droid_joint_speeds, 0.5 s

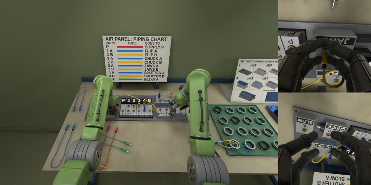R joints 3 -7 70 60 58 -138 -54, 571 -205 166, 27 7 -96, -26 97 0, 21, tips 18 -18 147, 18 18 147, -18 18 147, -18 -19 147. L joints -3 15 41 51 43 -124 -44, 623 169 65, 14 0 -99, 0 100 0, 0, tips 18 3 147, 18 -6 147, -18 -11 145, -18 11 146. Torso joints 775. Base. Head 0 46. Camera 114 0 743, 70 0 -72, 0 -100 0

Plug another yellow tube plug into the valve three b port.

[0.00, -0.02, 0.01, 0.01, 0.00, 0.00, 0.00, 0.83, 0.000, 0.000, 0.000, 0.000, 0.000, 0.000, 0.000, 0.000, 0.000, 0.000, 0.000, 0.000, 0.00, -0.01, 0.03, 0.01, 0.02, -0.04, 0.02, 1.00, 0.000, 0.000, 0.000, 0.000, 0.000, 0.000, 0.000, 0.000, 0.000, 0.000, 0.000, 0.000, 0.001, 0.000, 0.000, 0.000, 0.00, 0.00]
